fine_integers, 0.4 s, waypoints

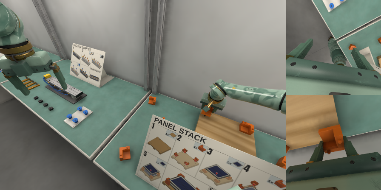R 469 -527 88, 20 -24 -95, 75 66 -1, 49. L 521 225 363, 0 0 -100, 0 -100 0, 110. Base. Camera 118 -22 618, 72 -20 -66, -26 -96 0
46918,-52671,8750,11744,25943,-2053,4949,52142,22491,36310,31394,24,72,11000,0,0,0

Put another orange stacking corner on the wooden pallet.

46901,-54908,8949,11238,26068,-1954,3944,52164,22517,36293,31396,24,64,11000,18,18,1
